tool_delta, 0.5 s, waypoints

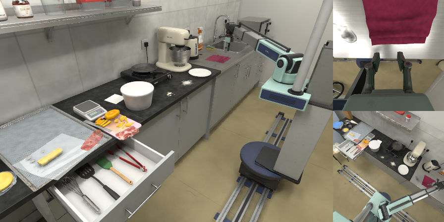R 609 578 2070, 0 100 0, 58 0 82, 45. Base. Camera 834, 0 53 85, 100 0 0

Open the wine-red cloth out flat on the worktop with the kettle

R498533513500500498500
